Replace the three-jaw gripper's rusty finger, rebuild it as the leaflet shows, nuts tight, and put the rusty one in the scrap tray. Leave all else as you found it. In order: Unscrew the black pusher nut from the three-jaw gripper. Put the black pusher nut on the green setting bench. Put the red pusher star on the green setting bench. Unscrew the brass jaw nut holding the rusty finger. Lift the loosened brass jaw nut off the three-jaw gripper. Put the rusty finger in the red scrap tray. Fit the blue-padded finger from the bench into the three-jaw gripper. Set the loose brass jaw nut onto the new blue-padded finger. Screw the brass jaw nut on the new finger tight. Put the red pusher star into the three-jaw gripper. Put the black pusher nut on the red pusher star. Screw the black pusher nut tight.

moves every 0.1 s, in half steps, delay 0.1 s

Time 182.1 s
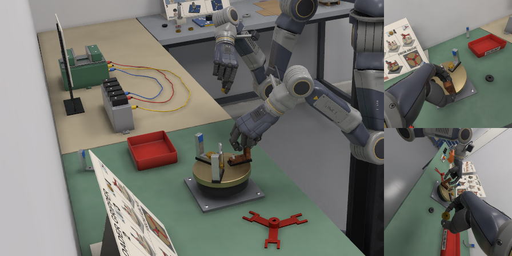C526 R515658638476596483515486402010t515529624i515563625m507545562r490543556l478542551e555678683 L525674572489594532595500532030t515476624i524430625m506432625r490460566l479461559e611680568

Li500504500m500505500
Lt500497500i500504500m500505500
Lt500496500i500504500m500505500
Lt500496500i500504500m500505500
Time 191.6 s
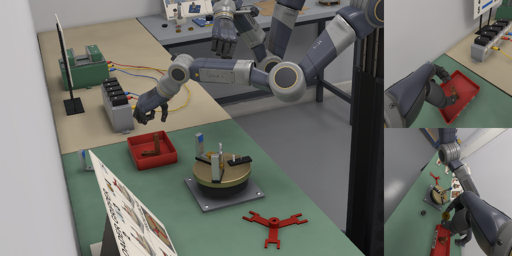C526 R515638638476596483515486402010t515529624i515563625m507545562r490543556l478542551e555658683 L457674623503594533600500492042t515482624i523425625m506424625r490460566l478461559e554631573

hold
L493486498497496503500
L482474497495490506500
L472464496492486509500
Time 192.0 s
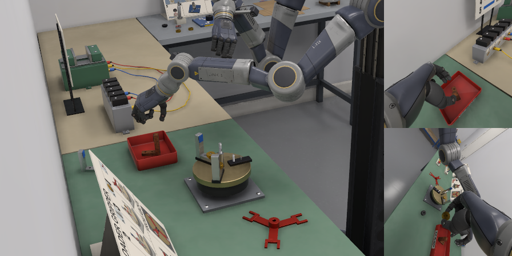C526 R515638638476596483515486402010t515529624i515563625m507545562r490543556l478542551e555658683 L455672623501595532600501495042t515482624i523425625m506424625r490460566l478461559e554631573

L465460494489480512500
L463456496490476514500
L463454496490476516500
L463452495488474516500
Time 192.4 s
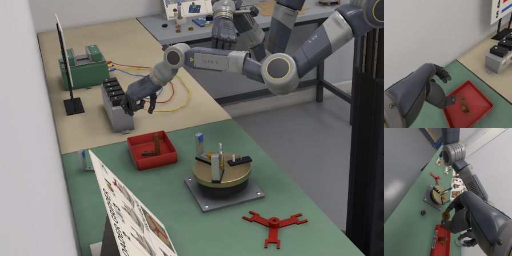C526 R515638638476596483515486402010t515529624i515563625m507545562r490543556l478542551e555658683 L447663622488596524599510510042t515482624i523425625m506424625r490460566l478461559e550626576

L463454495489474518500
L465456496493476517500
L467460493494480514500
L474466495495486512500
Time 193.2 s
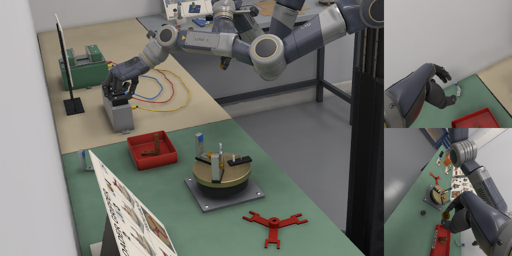C526 R515638638476596483515486402009t516530624i515564626m507545562r490543556l478542551e555658683 L433650620468594510591527531042t515482624i523425625m506424625r490460566l478461559e544616585

hold
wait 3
L503500497
Rt500508498
hold
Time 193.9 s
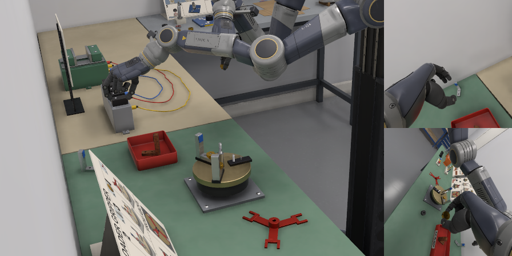C526 R515638638476596483515486402009t516530624i515564626m507545562r490543556l478542551e555658683 L433650619468594510591528532042t515482624i523425625m506424625r490460566l478461559e544616585

hold
L504498499
L505498496 B500500499
L506498494 B500500498
L506498492500498500500 B501500497
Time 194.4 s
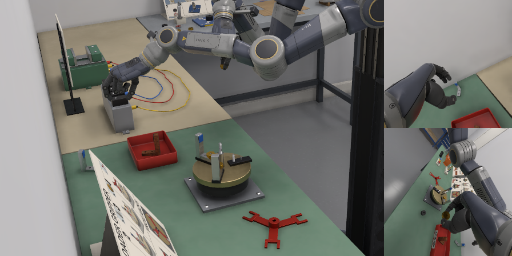C526 R515638638476596483515486402009t516530624i515564626m507545562r490543556l478542551e555658683 L433650619468594510591528532042t515482624i523425625m506424625r490460566l478461559e544616584

Rt499509498i502490497 L505498490 B501500496
L505498488498498501500 B501501494
L508498485 B501501493
L509498483500496500500 B501501493
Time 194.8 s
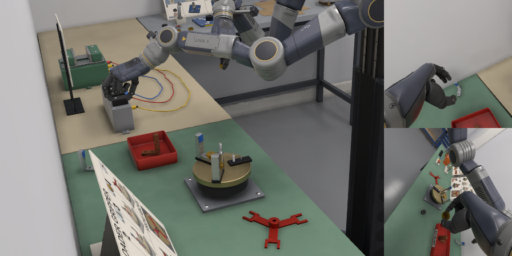C526 R515638639476596483514486402010t515530624i515564626m507545562r490543556l478542551e555658684 L433650619468594510591528532042t515482624i523425625m506424625r490460566l478461559e543617584

L508498479 B501500492
L510498478500496500500 B502501491
L510498478500496500500e502502480 B502501490
L509500474500496500500 B502501489
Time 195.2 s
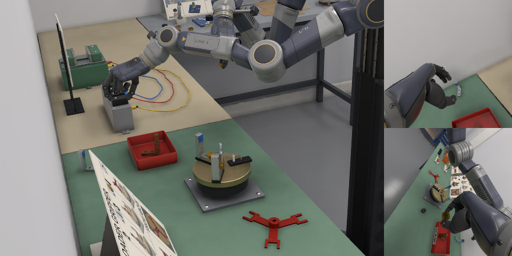C526 R514638641476596484511486402010t515529624i516563625m507545562r490543556l478542551e555658685 L434650619468594510591528532042t515482624i523425625m506424625r490460566l478461559e542619582

L510498470500496500500 B502501487
L513498469500494500500 B502501486
L513498469500494500500 B502501486
L513498467500494500500 B502501486
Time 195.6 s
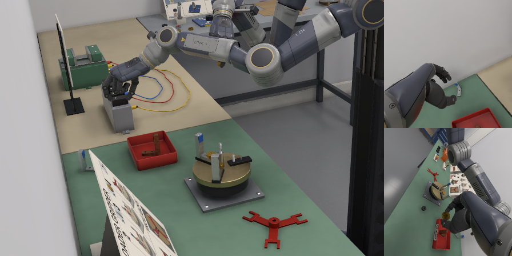C526 R513638645475596485507486401010t515529624i516563625m507545562r490543556l478542551e556658686 L433650619468594510591528532042t515482624i523425625m506424625r490460566l478461559e540621579

L512498465500494500500 B503501484
L514498462500494500500 B503501483
R502500499 L513500460500492500500 B503502483
L514500458500492500500 B503502482
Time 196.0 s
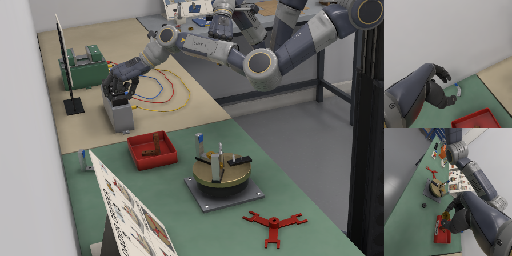C526 R512638649474596486503486401010t515529624i516563625m507545562r490543556l478542551e557658688 L434650619468594510591528531042t515482624i523425625m506424625r490460566l478461559e538623577

L516496456500494500500 B503501481
L518498455500492500500e512508469 B503501480
L516500456500492500500 B503502480
L515498454500492500500 B504502479
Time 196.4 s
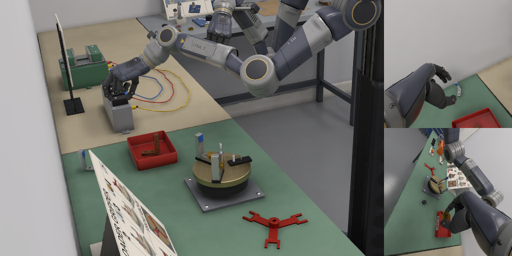C526 R512638654474596487497486401010t515529624i516563625m507545562r490543556l478542551e559658691 L434650619467594510591528532042t515482624i523425625m506424625r490460566l478461559e536626575

L517498451500492500500 B504502479
Rt502510498i501491498 L518500451500492500500 B504502478
L518500449500490500500 B503502477
L518498449500490500500 B503501477
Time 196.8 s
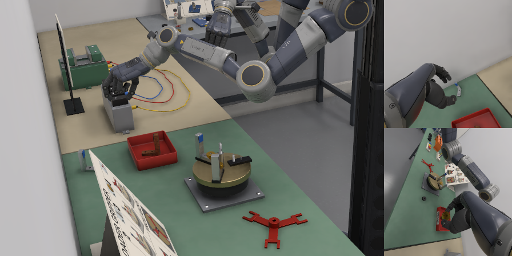C526 R511638659473596489491486401010t515529624i516564626m507545562r490543556l478542551e560658693 L433650619467594510591528531042t515482624i523425625m506424625r490460566l478461559e534629573

L518498449500492500500 B504501477
L520498448500492500500e516508470 B504502476
L517500447500490500500 B504502476
L517500445499490498500 B504502476
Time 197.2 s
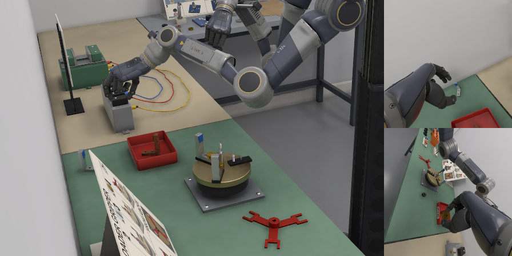C526 R511638666472596491484486402009t516530625i515564626m507545562r490543556l478542551e563658696 L434650620467594511591528531042t515482624i523425625m506424625r490460566l478461559e531633571

L519500444499490498500 B504502476
L519498444500490500500 B504502475
L521498444500490500500 B504502475
L519498444498490501500 B504502475
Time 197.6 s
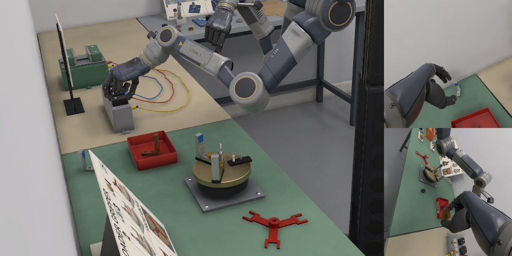C526 R511638672472596493476486404009t516530625i515564626m507545562r490543556l478542551e565658698 L434650619468594511591528531042t515482624i523425625m506424625r490460566l478461559e529636571

L519500444500490500500e519510473 B504502475
L519498444500490500500e518508471 B505502475
Rt499509497i501490497 L519498444500490500500 B505502475
L519500444500490500500 B504502475
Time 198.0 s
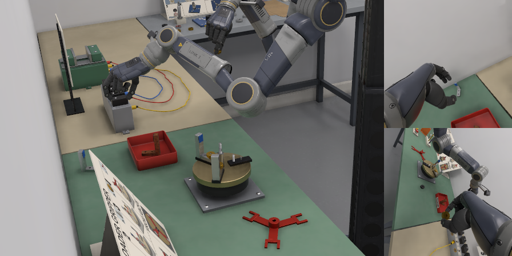C526 R512638679471596495469486406009t516530625i515564626m507545562r490543556l478542551e568658701 L433650620467594511591528531042t515482624i523425625m506424625r490460566l478461559e526639570

L519500444500490500500 B504502475
L521498446500490500500 B504502475
L519498446500490500500 B504502475
L517498447498490501500 B504502476
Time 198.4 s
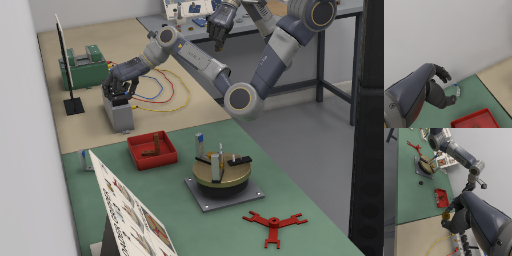C526 R513638685471596498462486409010t515530624i515564626m507545562r490543556l478542551e570658703 L433650620467594511591528531042t515482624i523425625m506424625r490460566l478461559e525643571

L517498447498490499500e521508479 B504502476
L517500447499490498500e520506477 B504502477
L518500449500492500500 B504502477
L518498451500492500500 B504502477
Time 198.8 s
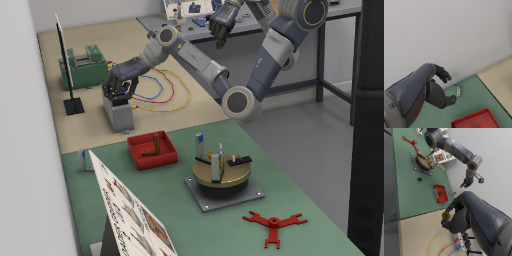C526 R515638691471596500455486412010t515530624i515564626m507545562r490543556l478542551e573658705 L433650620468594510591528531042t515482624i523425625m506424625r490460566l478461559e523645572

L517498451500490500500 B503502477
L517498451500490500500 B503502478
L517498451500492500500 B504501479
L517498453500492500500 B504501480
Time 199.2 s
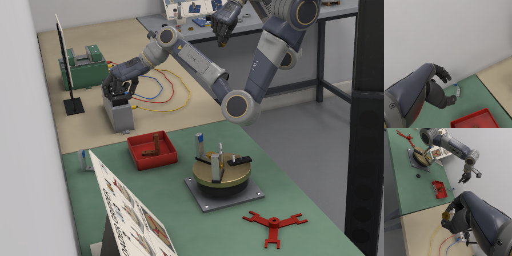C526 R517638697471596502449486415010t515530624i515564626m507545562r490543556l478542551e576658707 L433650620467594510591528531042t515482624i523425625m506424625r490460566l478461559e523648574

L514500456500492500500 B503502480
L514500458500492500500e519506486 B503502481
L514498458500492500500 B503501481
L515498460500494500500 B503501482
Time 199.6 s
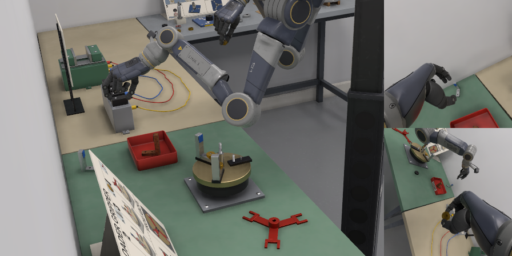C526 R519638702471596504444486418010t515530624i515564626m507545562r490543556l478542551e579658708 L433650620467594511591528531042t515482624i523425625m506424625r490460566l478461559e523651576

L514498464498494501500 B503502483
L512498465498494501500 B503502484
L512500465500494500500 B502501485
L510498465500494500500 B502501485
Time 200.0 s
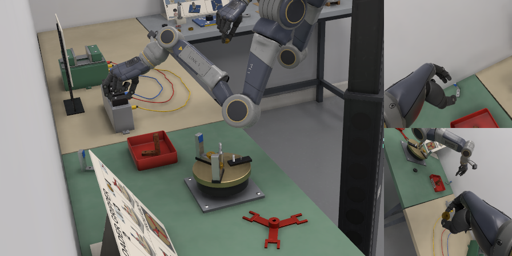C526 R521638706471596505440486421010t515530624i515564626m507545562r490543556l478542551e581658709 L433650621467594510591528531042t515482624i523425625m506424625r490460566l478461559e523653579

L512498469500494500500 B502501486
L513498473500494500500 B502501487
L511498474 B502501488
L510498476500496500500 B502501489
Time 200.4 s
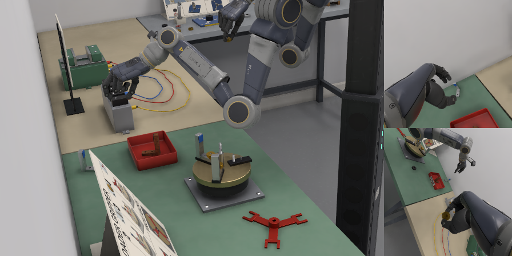C526 R523638709471596506437486423010t515530624i515564626m507545562r490543556l478542551e583658710 L433650621467594511591528531042t515482624i523425625m506424625r490460566l478461559e524654581

L508500477500496500500 B502501490
L506500479500496500500 B502501491
Rt501509498 L507498481500496500500 B501501492
L508498485 B501500494
